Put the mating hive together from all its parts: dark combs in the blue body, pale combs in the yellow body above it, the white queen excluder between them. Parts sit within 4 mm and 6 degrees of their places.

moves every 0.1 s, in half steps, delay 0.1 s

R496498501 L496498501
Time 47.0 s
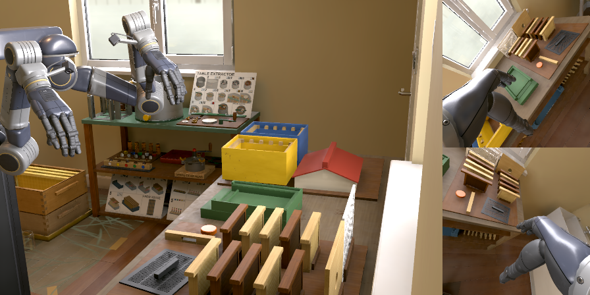C516 R406578548500600500571500430096t515488623i521606624m504606625r487607622l472604602e361595588 L457566622500600500429500570096t515512623i521394624m504394625r487393622l472396602e440577685

R496496501 L496494501
R498486498e500486500 L496484499e500488500
R498472498e500472500 L498472498e500474500
R496460501e500462500 L496460501e500464500
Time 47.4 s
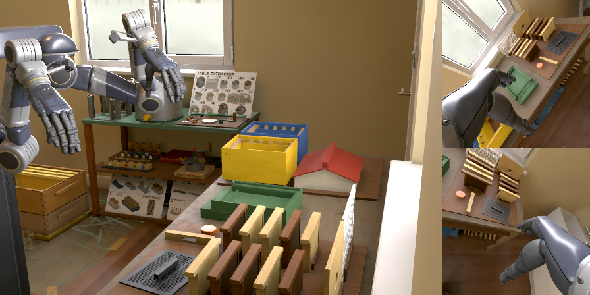C516 R406576548500600500571500430096t515488623i521606624m504606625r487607622l472604602e361594588 L457563622500600500429500570096t515512623i521394624m504394625r487393622l472396602e440576685

R496452501e504454497 L496452501e502456498
R496448501e504452497 L496448499e504452497
R496452499e504454499 L496452499e502454498
R498456498e502458500 L498456500e500458500
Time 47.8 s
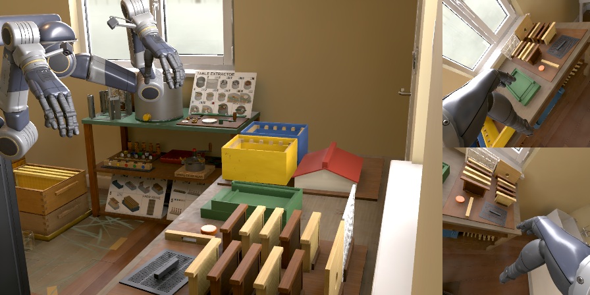C516 R406566548500600500571500430096t515488623i521606624m504606625r487607622l472604602e361584588 L457553622500600500429500570096t515512623i521394624m504394625r487393622l472396602e440566685

R498460500e500460500 L498458500e500460500
R496460501e500460500 L496458501e500460500
R496462501e498462500 L496462501e498464500
R496458501e500460500 L496458501e500462500
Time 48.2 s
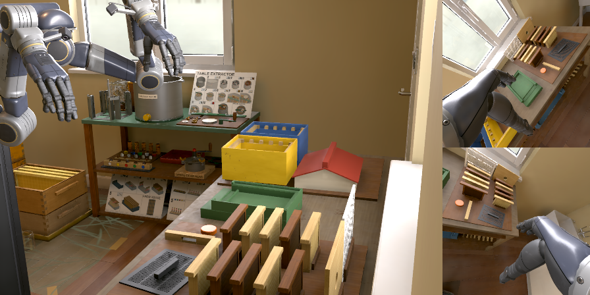C516 R406557548500600500571500430096t515488623i521606624m504606625r487607622l472604602e362575588 L457544622500600500429500570096t515512623i521394624m504394625r487393622l472396602e440556685

R496460501e500460500 L496458501e500462500
R496460499e500462500 L496460501e500462500
R496462499e500462498 L496462499e500464500
R496460501e500462498 L496460499e500462498
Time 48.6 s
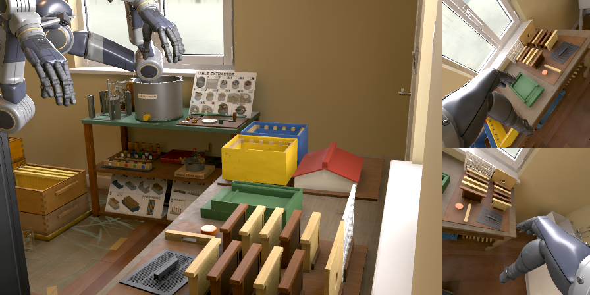C516 R406547548500600500571500430096t515488623i521606624m504606625r487607622l472604602e362564588 L457534622500600500429500570096t515512623i521394624m504394625r487393622l472396602e440546685

R496464501e498464500 L496462501e498464500
R496472499e494470503 L496470501e494472503
R496484501 L496484501
hold
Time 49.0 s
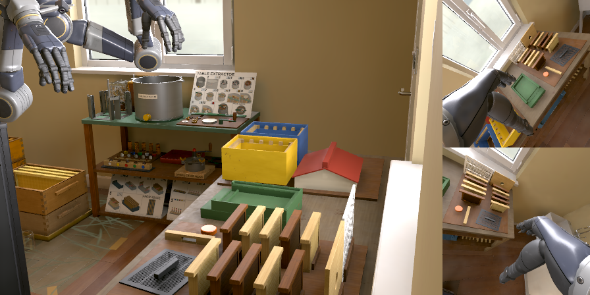C516 R405541548500600500571500430096t515488623i521606624m504606625r487607622l472604602e361558588 L457528622500600500429500570096t515512623i521394624m504394625r487393622l472396602e440540685

L498498498
hold
hold
hold
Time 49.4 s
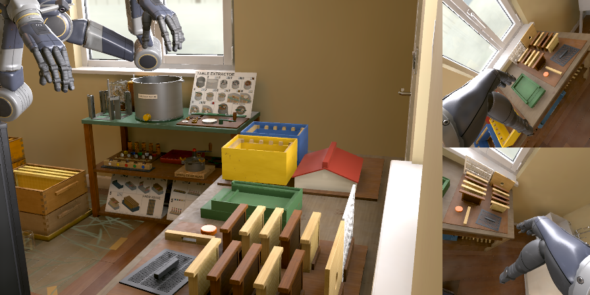C516 R406541548500600500571500430096t515488623i521606624m504606625r487607622l472604602e361558588 L457528622500600500429500570096t515512623i521394624m504394625r487393622l472396602e440540685

B502500502
B507500509
B515501518
B523502528
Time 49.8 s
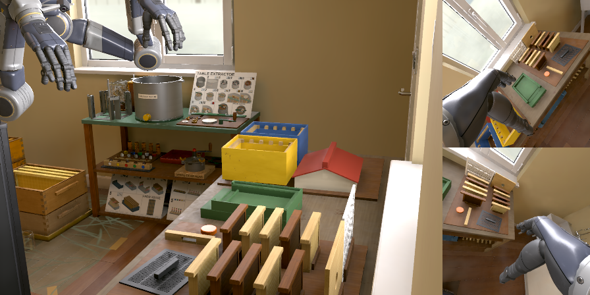C516 R409541549500600500573500432096t515488623i521606624m504606625r487607622l472604602e365558587 L459528624500600500427500568096t515512623i521394624m504394625r487393622l472396602e441540686

R505502495 B530503537
B537503544
B543504551
B547504557
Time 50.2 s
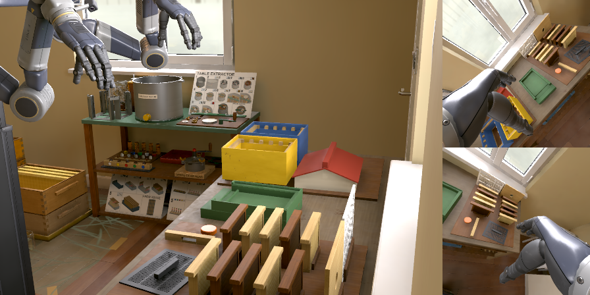C516 R434541551500600500582500442096t515488623i521606624m504606625r487607622l472604602e384558583 L473528632500600500418500558096t515512623i521394624m504394625r487393622l472396602e446540692

B550505561
B552506564
B554506566
B554506566
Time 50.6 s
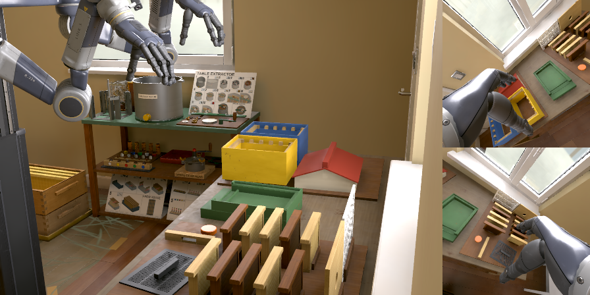C516 R468541560500600500591500459096t515488623i521606624m504606625r487607622l472604602e412558583 L490528648500600500409500541096t515512623i521394624m504394625r487393622l472396602e452540701

B552506564
B550505561
B547504557
B542504551
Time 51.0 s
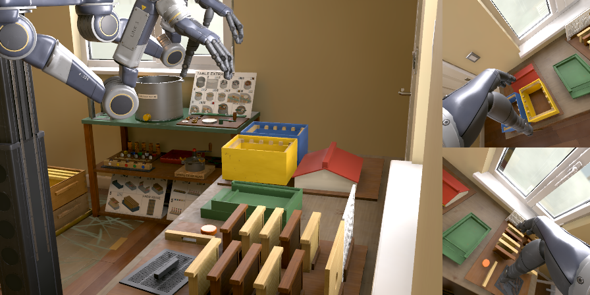C516 R498541576500600500597500477096t515488623i521606624m504606625r487607622l472604602e439558587 L503528666500600500403500523096t515512623i521394624m504394625r487393622l472396602e456540711

B537503545
B531502537
B523502529
B515502519
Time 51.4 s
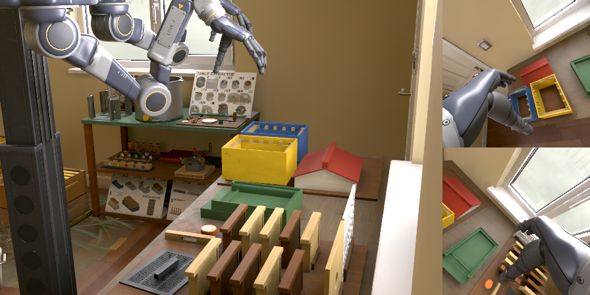C516 R515541589500600500599500489096t515488623i521606624m504606625r487607622l472604602e455558593 L510528679499600500401500511096t515512623i521394624m504394625r487393622l472396602e457540718

B508501510
hold
hold
hold
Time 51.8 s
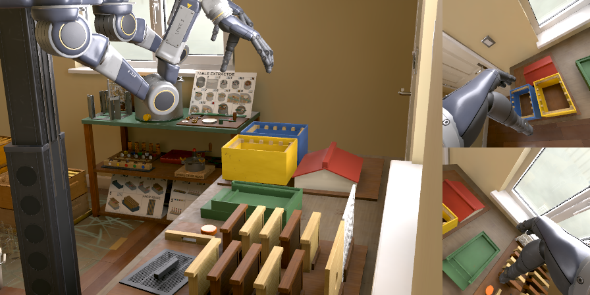C516 R517541591500600500600500491096t515488623i521606624m504606625r487607622l472604602e457558594 L510528681500600500400500509096t515512623i521394624m504394625r487393622l472396602e457540719

hold
hold
hold
hold
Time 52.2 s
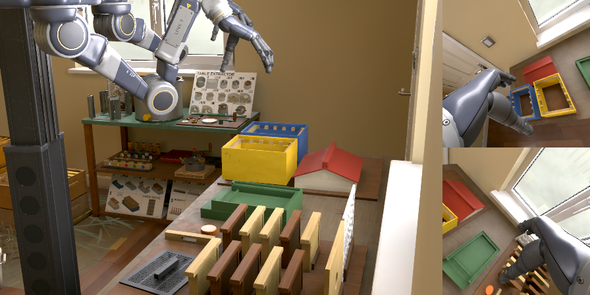C516 R517541591500600500600500491096t515488623i521606624m504606625r487607622l472604602e457558594 L510528681500600500400500509096t515512623i521394624m504394625r487393622l472396602e457540719

hold
hold
R495500495t500501500i500499500m500499500r500499500
R491508483500502500500t500509501i500491501m500491500r500491500l500493504e492508502
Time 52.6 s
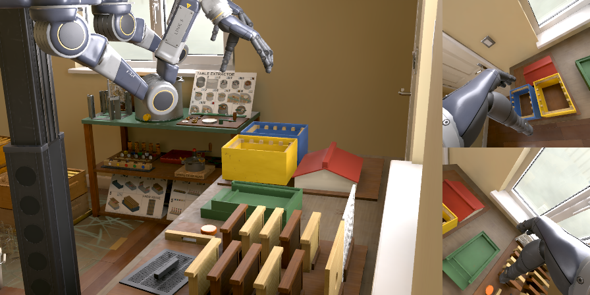C516 R517541591500600500600500491096t515488623i521606624m504606625r487607622l472604602e457558594 L510528681500600500400500509096t515512623i521394624m504394625r487393622l472396602e457540719

R482518469500504500500t500511501i500487501m500488500r500488500l500491505
R470530453500506500500t500515501i500486501m500488500r500488500l501491504e472524501
R462538440500508500500t500513500i500488500m500488500r500488500l501490504e458526514
R459542437500508500500t500512500i500489500m500488500r500488500l500492503e453522521
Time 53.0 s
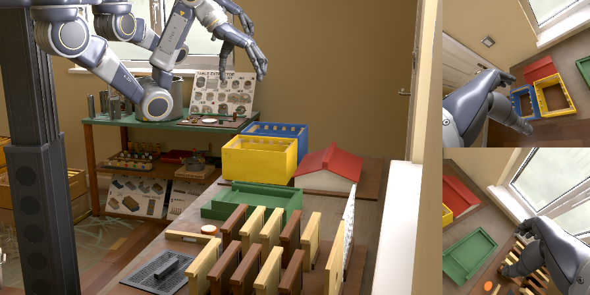C516 R512547581500600500599500486072t515504624i521589626m504592625r488592622l473594607e451562595 L510528681500600500400500509096t515512623i521394624m504394625r487393622l472396602e457539719

R461544436500508500500t500513500i500489500m500488500r500488500l500487502e455520519
R463548438500508500500t500513500i500488500m500488500r500488500l500487500
R463550438498510500500t500506500i500494500r500492500l500493499e468538480
R463548436498510500500t500507499i500496499m500498499r500494500l500496499
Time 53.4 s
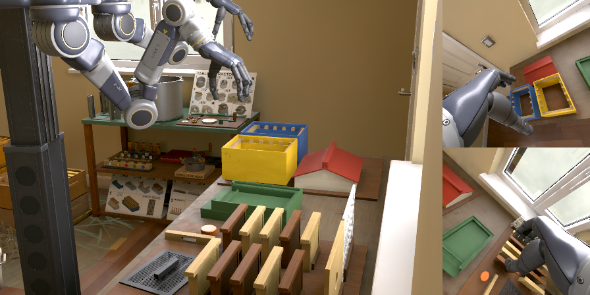C516 R504558568500600500598500480044t515518624i521576626m504577625r488577622l473578609e442569595 L510528681500600500400500509096t515512623i521394624m504394625r487393622l472396602e457540719

R462548440500508500500t500499500i500497500m500497500l500497500
R462550440500508500500t500502500i500497500m500496500r500497500l500496500
R462554442500510500500t501507499i500495500m500497500
R463556444500510500500t502522496i500489498m500494499
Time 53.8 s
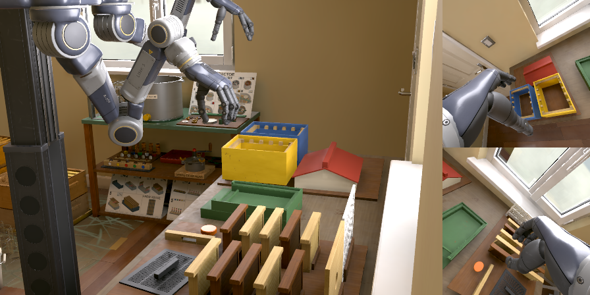C516 R497568556500600500597500474039t515519624i521573625m504574625r488574622l472575609e436576588 L510528680500600500400500510096t515512623i521394624m504394625r487393622l472396602e457540719

R465556444500508500500t500503500i500498500m500499500
R465558444500508500500t499494501i500503500
R465560448500510500500
R468554453500508500500
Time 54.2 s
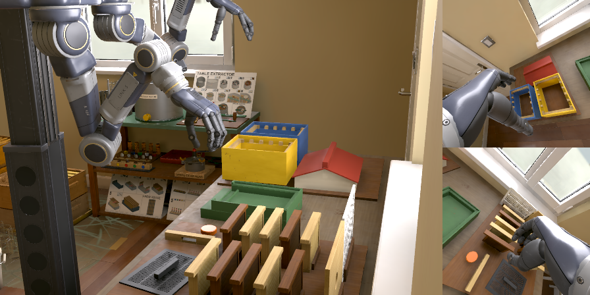C516 R488582543500600500594500467034t515523624i521571625m504572625r488573622l472575609e416588570 L510528681500600500400500509096t515512623i521394624m504394625r487393622l472396602e457540719

R473546456500506500500
R476546458500506500500
R473550454500508500500e400474361
R468556449500510500500
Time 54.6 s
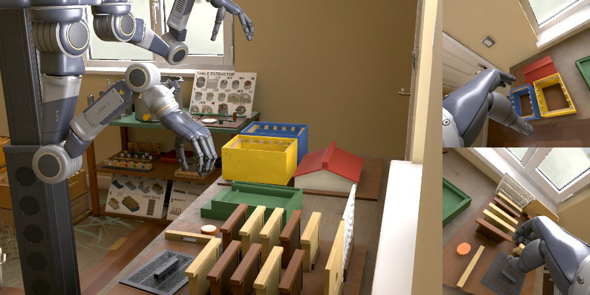C516 R483593534500600500592500462036t515521624i521572625m504572625r488573622l472575609e395587541 L510528680500600500400500509096t515512623i521394624m504394625r487393622l472396602e457540719

R464564450500510500500
R465566454500508500500
R467568457502506500500
R468568459500506500500
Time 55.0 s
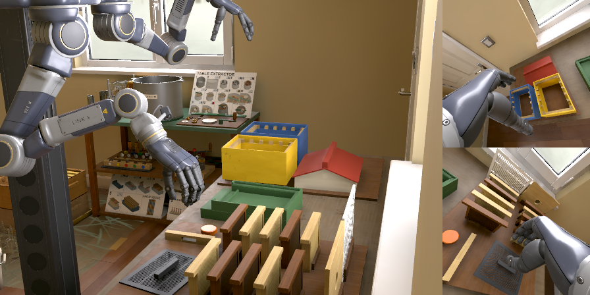C516 R476608524500600500590500456036t515521624i521572625m504572625r488573622l472575609e377577530 L510528680500600500400500509096t515512623i521394624m504394625r487393622l472396602e457540719

R468570459500506500500
R470570461500508500500e463474497
R475562464500506498500
R478552470500504498500
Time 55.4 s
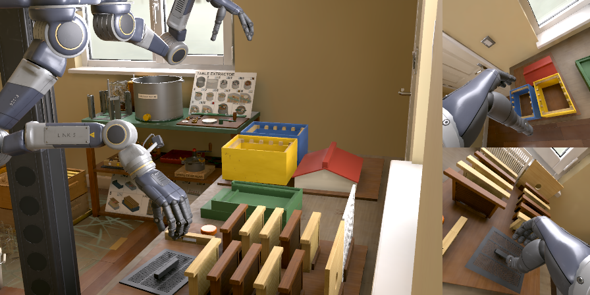C516 R470623515500600500588500452036t515521624i521572625m504572625r488573622l472575609e368571529 L510528680500600500400500509096t515512623i521394624m504394625r487393622l472396602e457540719

R484540479500504500500
R489526486
R495512493
hold
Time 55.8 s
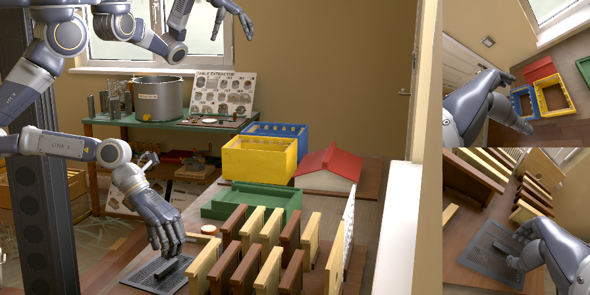C516 R468629512500600500587500450036t515521624i521572625m504572625r488573622l472575609e367570530 L510528680500600500400500509096t515512623i521394624m504394625r487393622l472396602e457540719

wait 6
R496504499
R496512499500502500500
R498518498
R500522500
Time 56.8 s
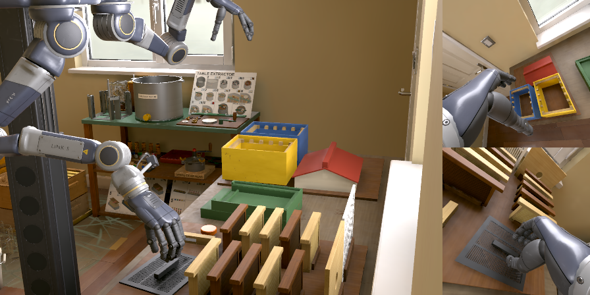C516 R467630512500600500586500450036t515521624i521572625m504572625r488573622l472575609e366571530 L510528680500600500400500509096t515512623i521394624m504394625r487393622l472396602e457540719

R500526500
R500526500
R500522500
R500520498
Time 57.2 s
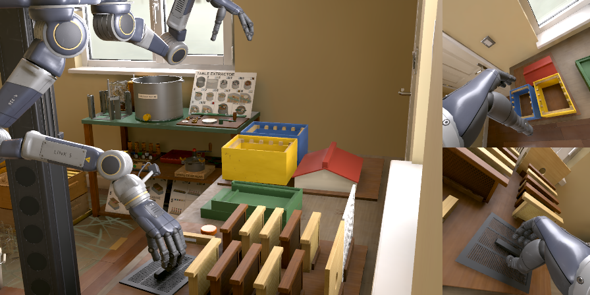C516 R468636512500600500586500449036t515521624i521572625m504572625r488573622l472575609e368572532 L510528680500600500400500509096t515512623i521394624m504394625r487393622l472396602e457540719

R500514498e504504497
R498510498
hold
hold
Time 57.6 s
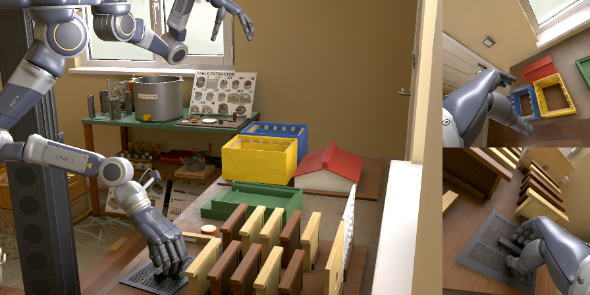C516 R468639512500600500586500449036t515521624i521572625m504572625r488573622l472575609e368573532 L510528680500600500400500510096t515512623i521394624m504394625r487393622l472396602e457540719

R498502498
hold
Rt500504500i500497500m500496500r500495500l500495500
Rt500505500l500494500
Ri500497500m500496500r500495500
Rt500505500i500497500m500496500r500495500l500495500
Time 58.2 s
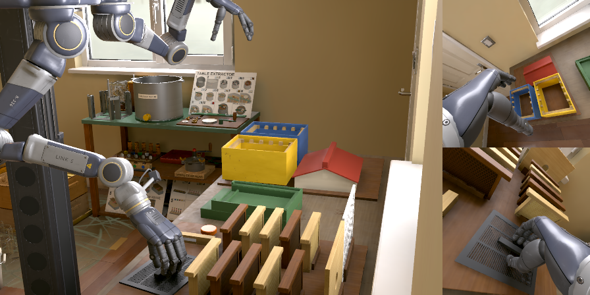C516 R468639512500600500586500449031t515523624i521569625m504568625r488568622l472569609e368573531 L510528680500600500400500509096t515512623i521394624m504394625r487393622l472396602e457540719

Ri500497500m500496500r500495500l500495500
Rt500505500i500497500m500496500r500495500l500495500
Rt500505500i500497500m500495500r500495500l500495500
Rt500506500i500497500m500496500r500495500l500495500
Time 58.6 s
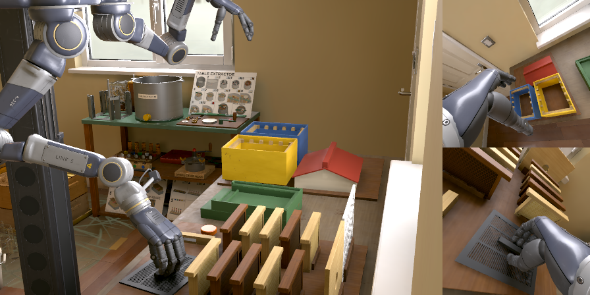C516 R468639512500600500586501449025t515526625i521566625m504564625r488563622l472564609e368573531 L510528680500600500400500509096t515512623i521394624m504394625r487393622l472396602e457540719

Rt500506499i500497500m500495500r500495500l500495500
Rt500507499i500497500m500495500r500494500l500495500
Ri500497500m500495500r500500499l500495500
Rt500504500i500496500m500501500l501495500
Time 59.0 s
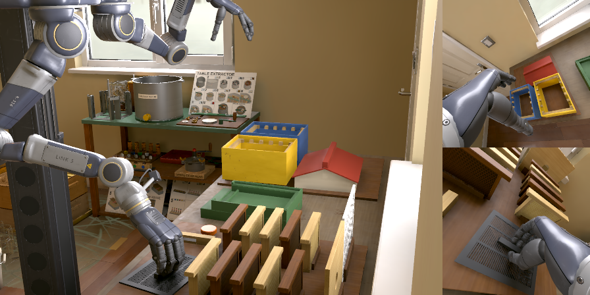C516 R468639511500600500586500449014t515532624i521562625m504559625r487558622l472558609e368573531 L510528680500600500400500509096t515512623i521394624m504394625r487393622l472396602e457540719

Rt500504500m500502500l501496500
Rt500504500i500496500
Rt500499500i500496500
Rt500502500i500499500m500499500r500501500l500503500
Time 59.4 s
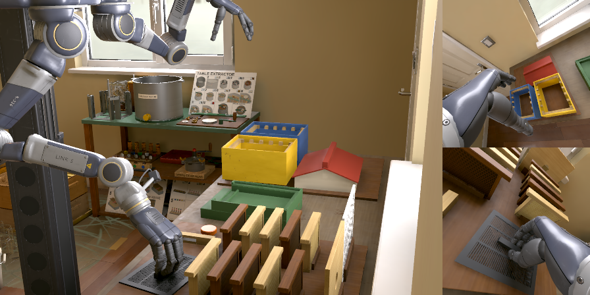C516 R468639512500600500586500449011t515534624i521559625m504560625r487560621l473553609e368573531 L510528681500600500400500509096t515512623i521394624m504394625r487393622l472396602e457540719

R498498500t501511497i500496498m500497499r500499500
R496494501t502519493i500493497m500495498
R496484501t502521492i499490496m500494498
R496476499i499489496m500493497r500498499
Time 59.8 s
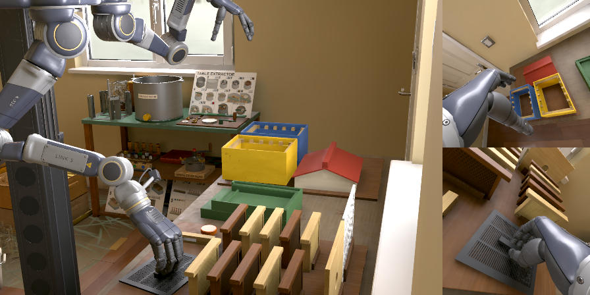C516 R468638512500600500586500449007t515537624i521559625m504559625r487560621l473556609e368572531 L510528680500600500400500510096t515512623i521394624m504394625r487393622l472396602e457540719

R496474499i499488496l500499500
R498474500
R498476500
R498476500
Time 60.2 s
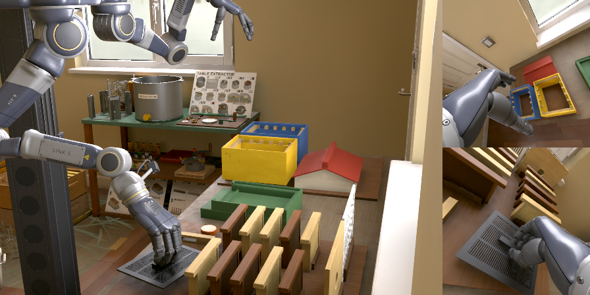C516 R467632512500600500586500449007t515537624i521559625m504559625r487559621l473556609e367571531 L510528680500600500400500509096t515512623i521394624m504394625r487393622l472396602e457540719

R498476498
R498480498e498494492
R498484500
R498488500
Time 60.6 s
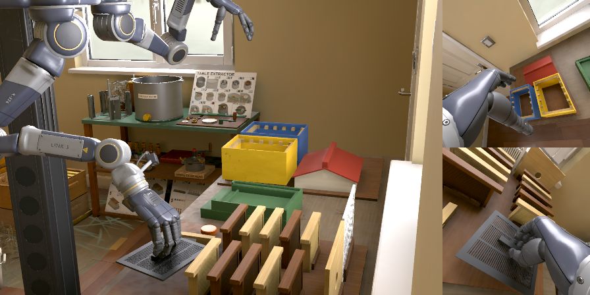C516 R467628512500600500586500449007t515537624i521559625m504559625r487559621l473555609e366570530 L510528680500600500400500509096t515512623i521394624m504394625r487393622l472396602e457540719

hold
hold
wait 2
Re502516532
Re507526556
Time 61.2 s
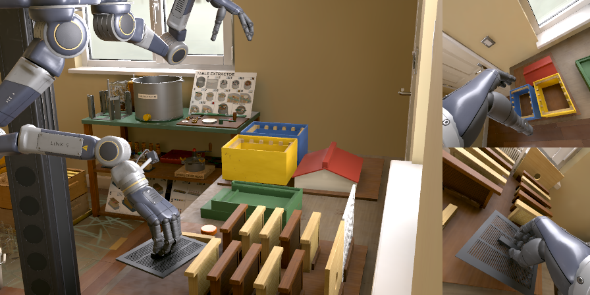C516 R467627512500600500586500449007t515537624i521559625m504559625r487559621l473555609e366572532 L510528680500600500400500509096t515512623i521394624m504394625r487393622l472396602e457540719

Re509526557
Rt500518493i499487495e512522553
Re514520550
Re516518550
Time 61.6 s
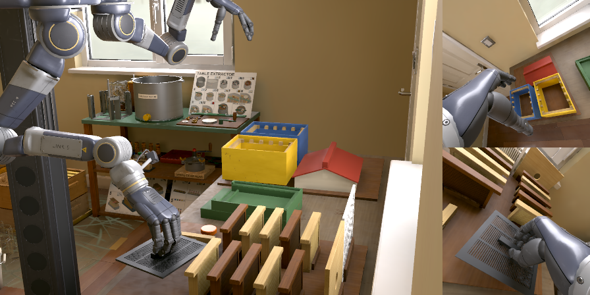C516 R467627512500600500586500449007t515537624i520559625m504559625r487559621l473555609e369576544 L510528680500600500400500509096t515512623i521394624m504394625r487393622l472396602e457540719

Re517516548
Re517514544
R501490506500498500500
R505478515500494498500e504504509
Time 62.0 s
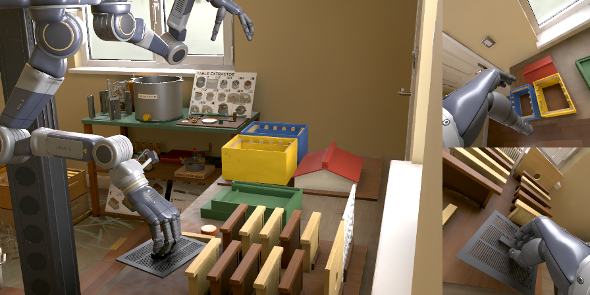C516 R467627512500600500586500449007t515537624i520559625m504559625r487559621l473555609e371579552 L510528680500600500400500509096t515512623i521394624m504394625r487393622l472396602e457540719

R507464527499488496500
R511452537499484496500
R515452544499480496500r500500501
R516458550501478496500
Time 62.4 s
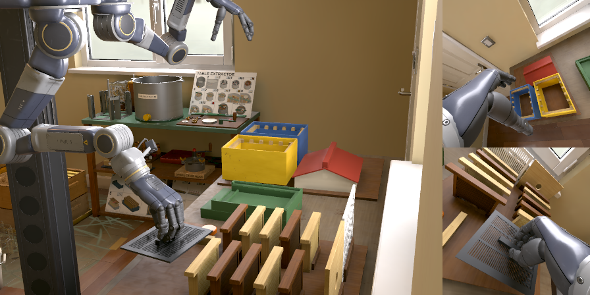C516 R469620517502600499590498457007t515537624i520559625m504559625r487559621l473555609e371579553 L510528680500600500400500510096t515512623i521394624m504394625r487393622l472396602e457540719

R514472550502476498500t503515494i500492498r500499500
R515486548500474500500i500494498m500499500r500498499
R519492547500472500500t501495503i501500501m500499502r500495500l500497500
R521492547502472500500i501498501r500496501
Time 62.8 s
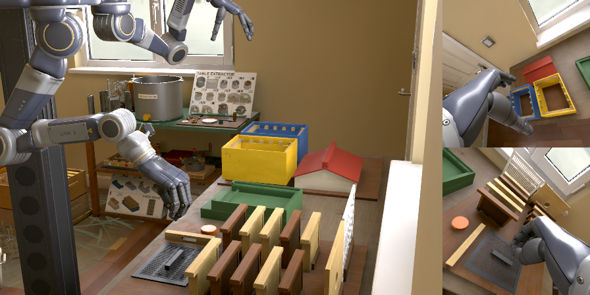C516 R474613530504600500597497476000t515546621i520555624m504554623r487557621l473555609e372579549 L510528680500600500400500509096t515512623i521394624m504394625r487393622l472396602e457540719

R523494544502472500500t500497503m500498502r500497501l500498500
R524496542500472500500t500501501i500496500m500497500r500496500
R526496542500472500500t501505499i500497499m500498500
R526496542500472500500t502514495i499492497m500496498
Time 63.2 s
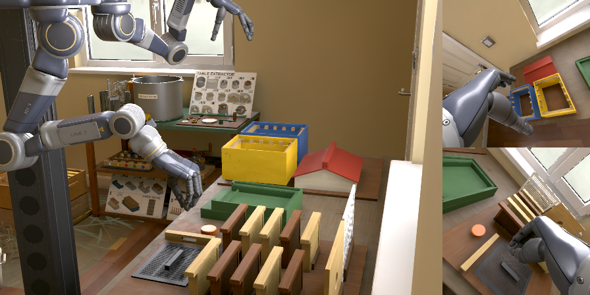C516 R479612538503600501600497495000t514541624i521553626m504552625r487553622l472553609e377582547 L510528680500600500400500509096t515512623i521394624m504394625r487393622l472396602e457540719

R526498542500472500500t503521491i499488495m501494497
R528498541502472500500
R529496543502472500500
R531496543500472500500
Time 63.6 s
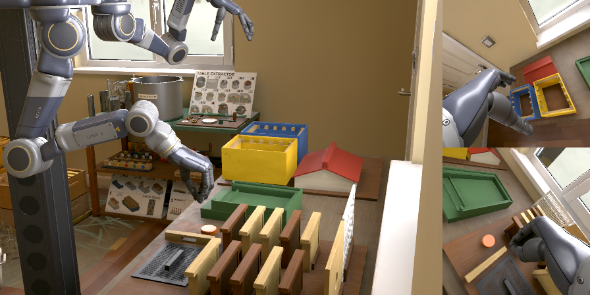C516 R486612548503600502599497517000t514546623i522552625m504550625r487551621l472553609e386585548 L510528680500600500400500509096t515512623i521394624m504394625r487393622l472396602e457540719

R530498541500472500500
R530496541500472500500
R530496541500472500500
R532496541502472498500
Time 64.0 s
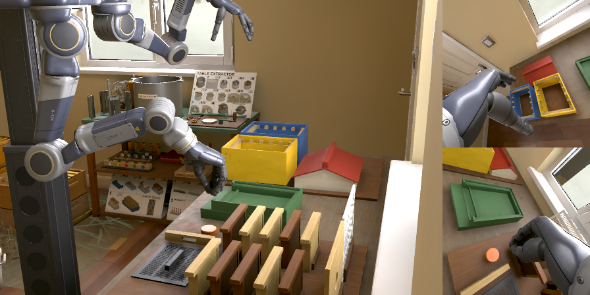C516 R493611558502600502593497538000t515546623i522552625m505550625r487551621l472553609e397589552 L510528680500600500400500509096t515512623i521394624m504394625r487393622l472396602e457540719

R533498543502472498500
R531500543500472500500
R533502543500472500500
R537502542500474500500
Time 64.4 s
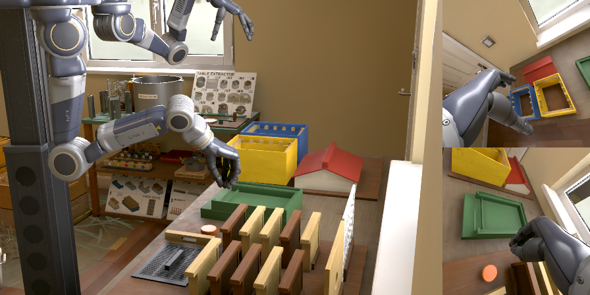C516 R501611569502600503581497559000t515546623i522552625m505550625r487551621l472553609e412590558 L510528680500600500400500509096t515512623i521394624m504394625r487393622l472396602e457540719

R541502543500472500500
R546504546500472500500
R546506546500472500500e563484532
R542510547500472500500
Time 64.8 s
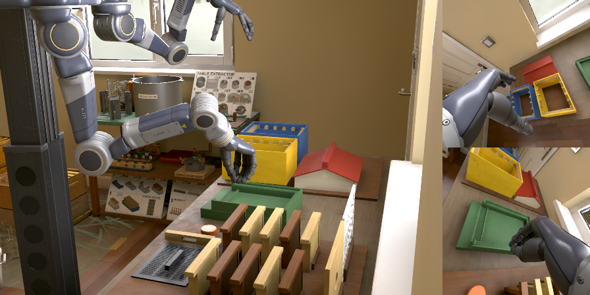C516 R511612579501600503566498575000t515546623i522552625m505550625r487551621l472553609e426587565 L510528681500600500400500509096t515512623i521394624m504394625r487393622l472396602e457540719

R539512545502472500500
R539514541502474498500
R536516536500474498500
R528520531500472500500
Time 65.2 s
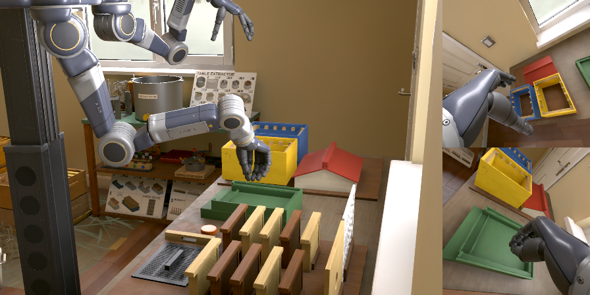C516 R521616589500600503549497587000t515546623i522552625m505550625r487551621l472553609e438582569 L510528681500600500400500509096t515512623i521394624m504394625r487393622l472396602e457540719

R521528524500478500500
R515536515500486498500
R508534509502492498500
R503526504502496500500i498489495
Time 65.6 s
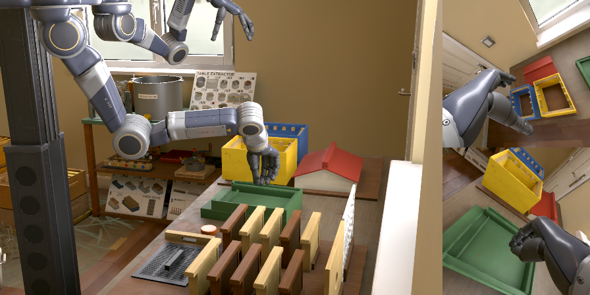C516 R525623594499600503535498594000t515546623i522552625m505550625r487551621l472553609e444580569 L510528681500600500400500509096t515512623i521394624m504394625r487393622l472396602e457540719

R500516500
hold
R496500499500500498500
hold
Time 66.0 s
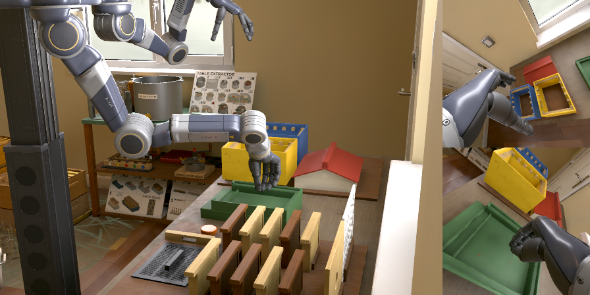C516 R526626594499600503534497594000t515546623i522552625m505550625r487551621l472553609e444580569 L510528681500600500400500509096t515512623i521394624m504394625r487393622l472396602e457540719

R498498498
R495486493500504500500t502512495i499493497m500498499r500503500l500503500
R487472484498512500500t501496499i500504499m499508500r500509500l499509501
R475464474496520501500t500482501i501514500m499516500r500512500l499512501
